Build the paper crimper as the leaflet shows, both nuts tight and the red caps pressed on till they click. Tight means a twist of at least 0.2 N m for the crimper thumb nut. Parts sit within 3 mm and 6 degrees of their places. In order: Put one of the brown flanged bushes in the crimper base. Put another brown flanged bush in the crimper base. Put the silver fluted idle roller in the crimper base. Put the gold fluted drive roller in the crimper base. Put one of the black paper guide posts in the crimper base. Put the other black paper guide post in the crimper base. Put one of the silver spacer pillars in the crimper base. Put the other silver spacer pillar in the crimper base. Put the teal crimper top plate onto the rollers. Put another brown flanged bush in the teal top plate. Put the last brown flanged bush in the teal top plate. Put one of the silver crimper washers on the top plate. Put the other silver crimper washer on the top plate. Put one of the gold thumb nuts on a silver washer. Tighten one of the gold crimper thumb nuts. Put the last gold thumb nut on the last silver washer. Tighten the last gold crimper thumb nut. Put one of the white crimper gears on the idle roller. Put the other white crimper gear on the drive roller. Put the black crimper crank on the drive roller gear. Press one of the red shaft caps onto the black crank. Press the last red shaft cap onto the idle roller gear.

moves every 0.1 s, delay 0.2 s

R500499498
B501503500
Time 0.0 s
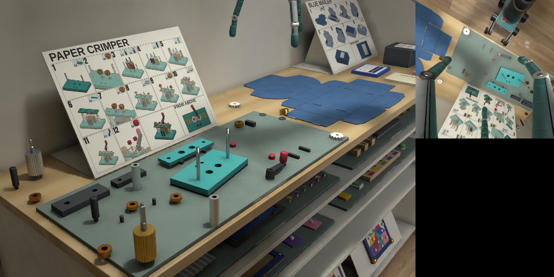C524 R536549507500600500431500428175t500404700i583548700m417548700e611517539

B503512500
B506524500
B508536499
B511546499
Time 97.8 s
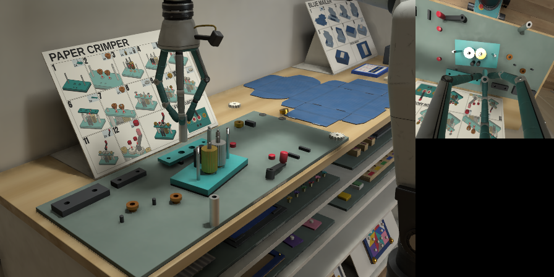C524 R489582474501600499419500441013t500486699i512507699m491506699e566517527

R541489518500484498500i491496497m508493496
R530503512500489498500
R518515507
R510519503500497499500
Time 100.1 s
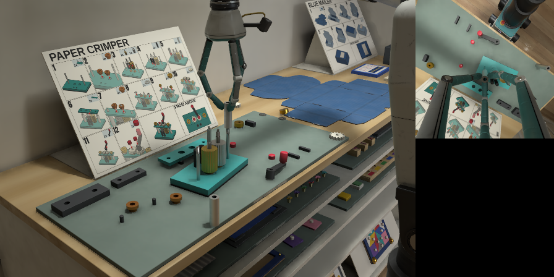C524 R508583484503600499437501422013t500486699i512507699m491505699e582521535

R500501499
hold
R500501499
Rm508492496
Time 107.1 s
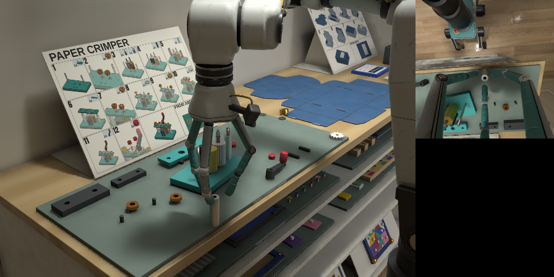C524 R501604425500600500403500477036t500476699i521512699m479512699e542522505

R500501499
hold
hold
Rt500504500i497498500m504498500
hold
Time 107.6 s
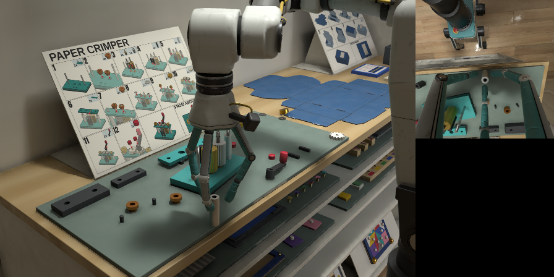C524 R501606425500600500403500477036t500476699i521512699m479512699e542523505

Ri497498500m504498500
Rt500504500i497498500m504497500
Ri497498500m504497500
Rt500504500i497498500m504498500
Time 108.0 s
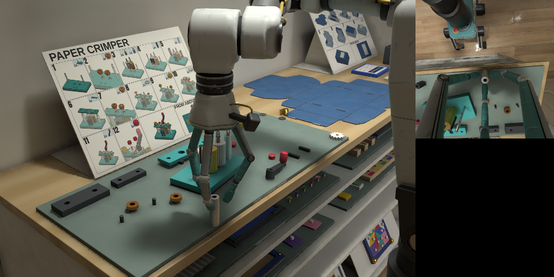C524 R501606425500600500403500477026t500480699i517510699m484510699e542523505

Rt500504500i497498500m504498500
Ri497498500m504498500
Rt500504500i497498500m504498500
Rt500504500i496498500m504497500
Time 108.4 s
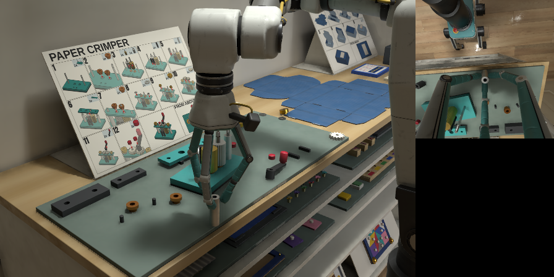C524 R501606425500600500403500477016t500486699i514508699m488507699e542523505

Rt500501500i498499500m502499499
Rt500504498i493496497m508496496
Rt500507497i490494496m511494495
hold
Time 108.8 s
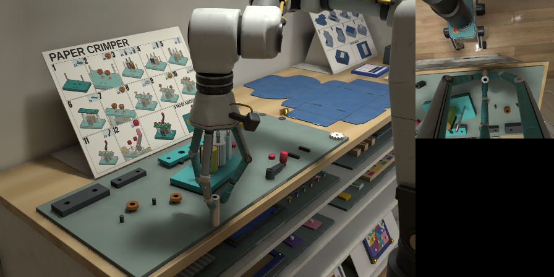C524 R501606425500600500403500477014t500486699i513507700m489506699e542523505

Rt500506498i490495496
hold
R500498499
R499490501m510496497
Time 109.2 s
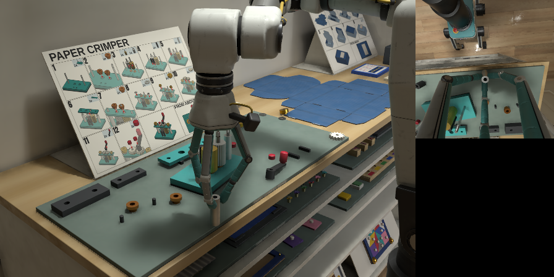C524 R501606425500600500403500477013t500487699i512507699m490505699e542523505

R498480506499501500500
R496470519499502500500
R493464533499504500500e523481523
R490459546499505500500e530478528
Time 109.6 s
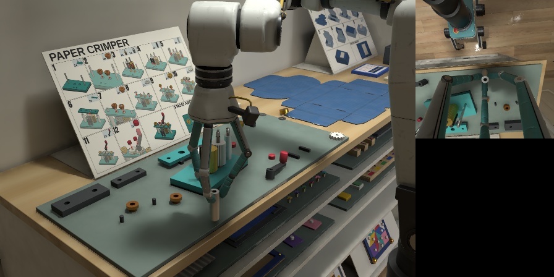C524 R501602428500600500402500478013t500487699i512507699m490506699e544521507

R487457553498506500500
R487456554498506499500
R487457552499506499500
R489465545499505499500
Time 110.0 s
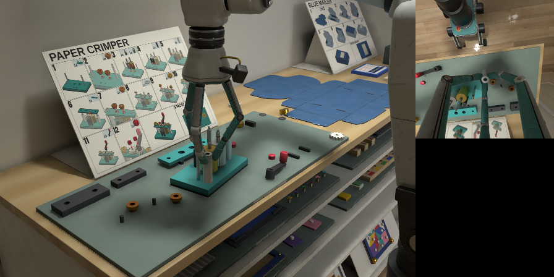C524 R497588444500600497401500484013t500487699i512507699m490506699e554514517

R491476538499505500500
R494493525
R496505514
R498509505
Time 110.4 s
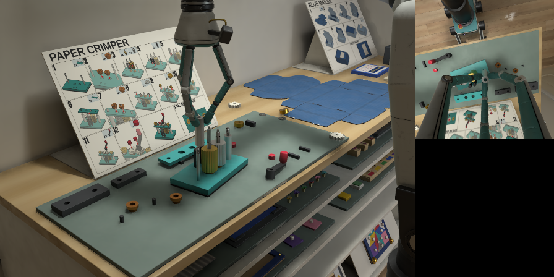C524 R494579458500600495401500490013t500487699i512507699m490506699e561512522

R499506500501500500500
hold
hold
hold
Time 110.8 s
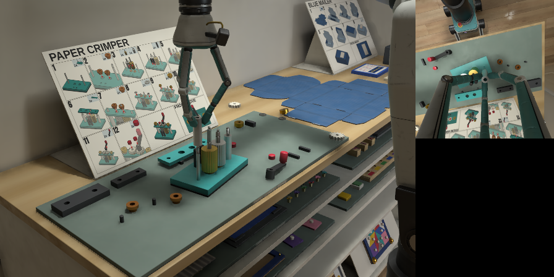C524 R493582459500600496401500490013t500487699i512507699m490506699e561513522

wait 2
R500500499
hold
R500501499
R500501499
R500501499i490494496m510497496
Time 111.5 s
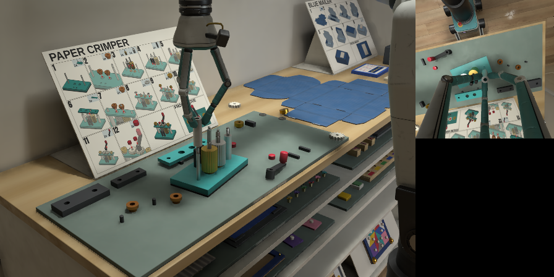C524 R493582459500600496401500490013t500487699i512507699m490506699e561514522

R500501499
R500501499
R500501499
R500501499
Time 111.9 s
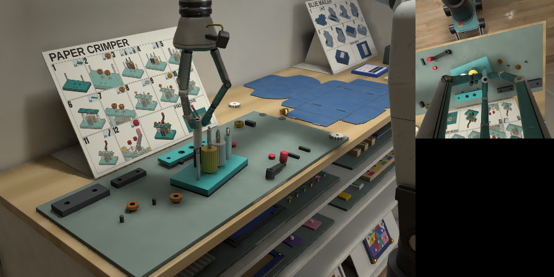C524 R493583459500600496401500490013t500487699i513506699m491506699e561514522

R500501499
R500501499
R500501499
R500501499
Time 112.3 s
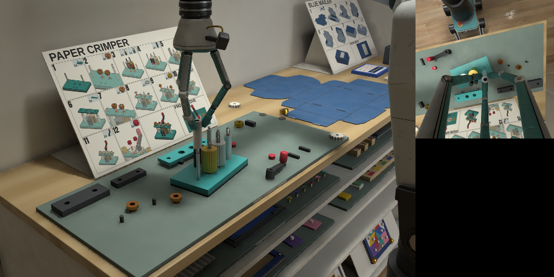C524 R493583460500600496401500490013t500487699i513506699m491506699e561514523

R500501499
R500501499
hold
hold
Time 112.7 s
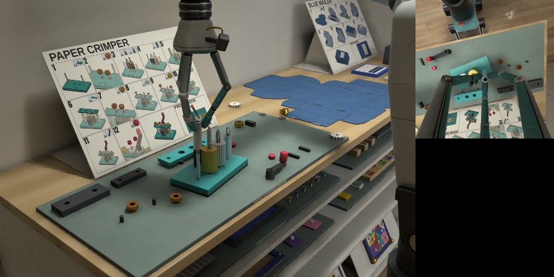C524 R493584460500600496401500490013t500487699i513506699m491506699e561515523

hold
R500505498
R500510497501500500500
R500515497
R500517497t500503499i492497497m506498498
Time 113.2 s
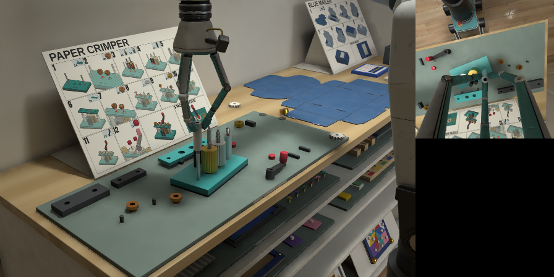C524 R493586460500600496401500490013t500487698i513506699m491506699e561516523

R500517498501500501500
R500517498i491497497
R500518498i491496497
R500518498501500500500
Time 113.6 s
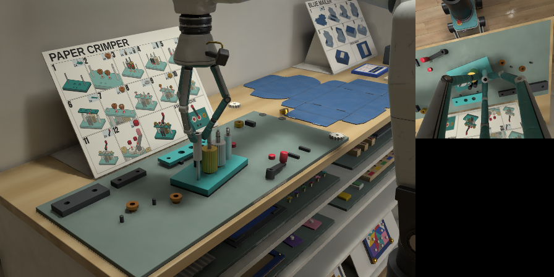C524 R493591459500600497401499490013t500487699i512507699m490506699e560519523

R500518498
R500518497
R501518497501500501500
R501516497
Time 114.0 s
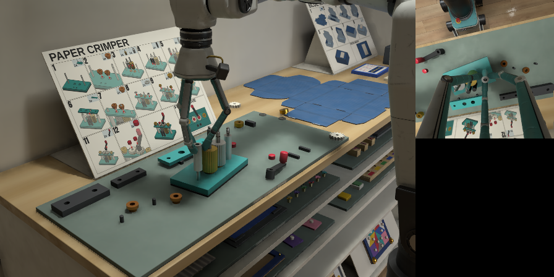C524 R493598459500600498401500490013t500487699i512507699m490506699e560522523

R501510498
hold
hold
hold
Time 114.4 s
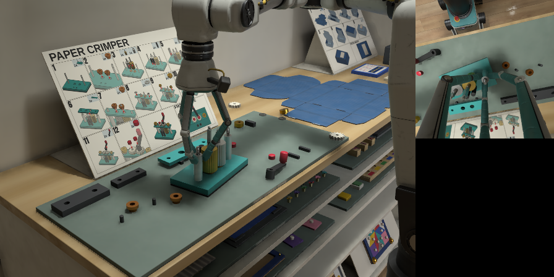C524 R493602459499600499401499490013t500487699i512507699m490506699e559524523

hold
Rt500502499i496498498m503499499
Rt500499500i500500501m501500500
Ri501501500m499501500
Rt500498500i501501500m499501500
Rt500498500i502501499m498501500
Rt500497500i502501500m498501500
Rt500491500i507504500m491505500
Rt500486501i512507501m487508500
Rt500482501i515509500m483510500
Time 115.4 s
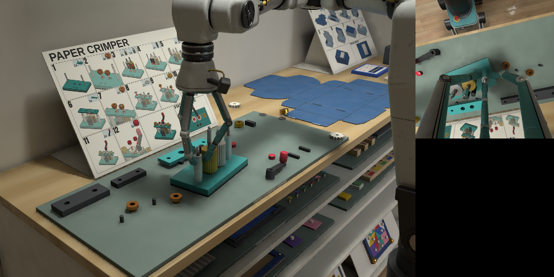C524 R493602459499600499401499490023t500482699i516509699m486508699e559525523

hold
hold
Ri502501500
hold
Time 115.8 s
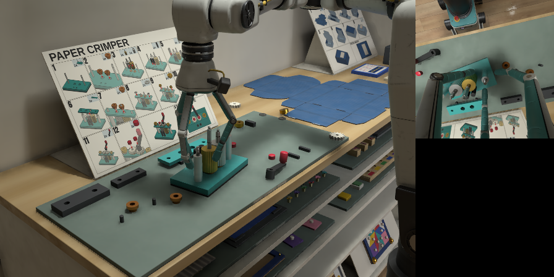C524 R493602459499600499401499490059t500464700i531518699m469518699e559525523

R500499499
R500494499
R500484499
R500470500e503480499
R500457501e504472498
R500451509501496500500e508474501
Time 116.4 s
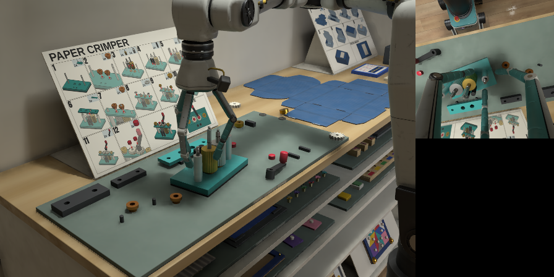C524 R493599459499600498401499490060t500464700i531518699m469518699e560522523

R498454522501490499500e513482506
R497469538501481499500e519493512
R494488552500473499500e521504515
R493504560501467499500
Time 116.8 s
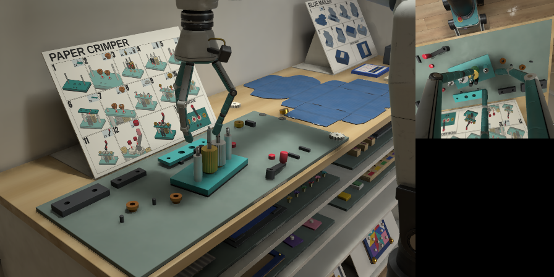C524 R493585463499600499401499483060t500464700i531518699m469518699e563515524

R491514566501465499500
R491521563501464500500
R491528554501465500500
R493536542502472500500
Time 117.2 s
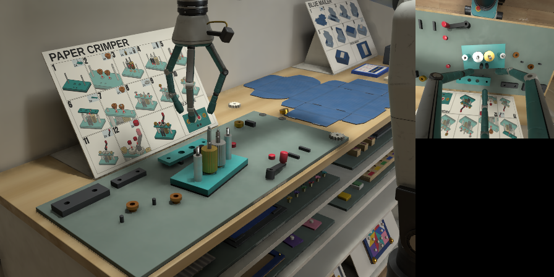C524 R490586483500600499414500450060t500464700i531518699m469518699e570520530

R494542530502483500500e506523505
R497542520
R499538511
R501527505
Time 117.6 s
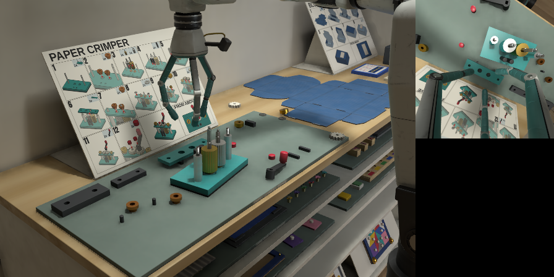C524 R487598498501600500432500427060t500464700i531518699m469518699e573528532

R501515501
hold
R500501498
hold
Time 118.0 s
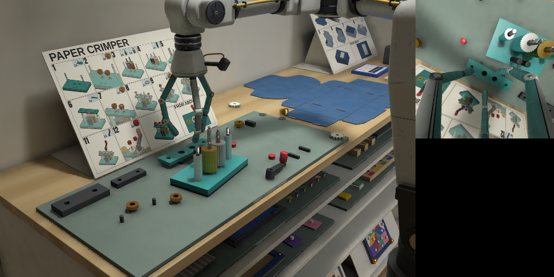C524 R487607500501600500432501426060t500464700i531518699m469518699e573532532

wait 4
R500498498
hold
hold
Rt500482501
hold
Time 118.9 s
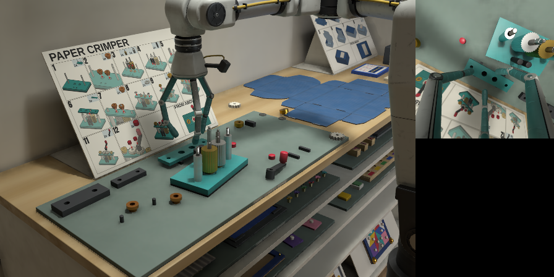C524 R487607500500600501432501426060t500464700i531518699m469518699e573532532

Rt500482500
Rt500481499
Rt500483499
hold
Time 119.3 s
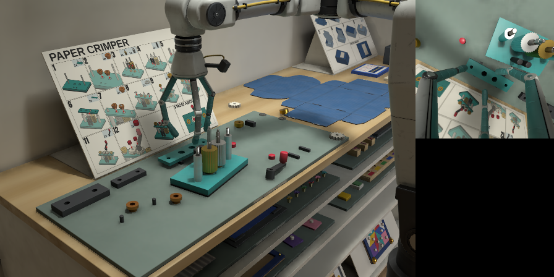C524 R487607500500600500432501426075t500440700i531518699m469518699e573532532

hold
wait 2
R500501498
R500503498
R500506497
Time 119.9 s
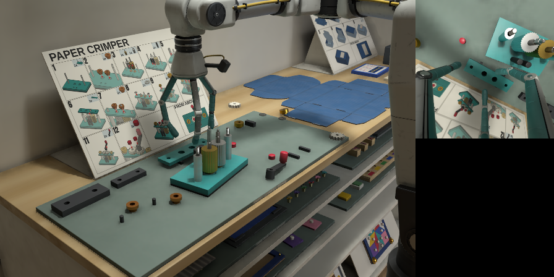C524 R487607500500600501432501426083t500429700i531518699m469518699e573532532

R500507497500499500500
R500507497
R500507498
R500507498
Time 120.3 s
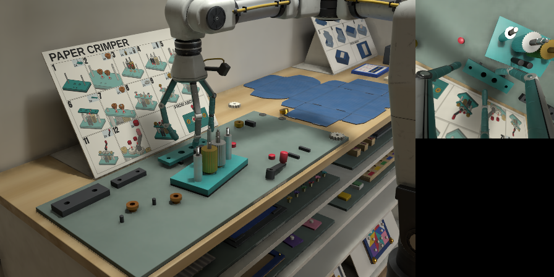C524 R487609499500600500433501426083t500429700i531518699m469518699e573533532

R499506499
R499506499
R500506499
R500506498
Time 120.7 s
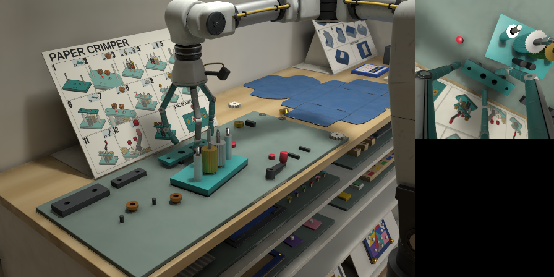C524 R487612499500600500433501426083t500429700i531518699m469518699e573534532

R500506498
R500506498
R500506498
R500505498
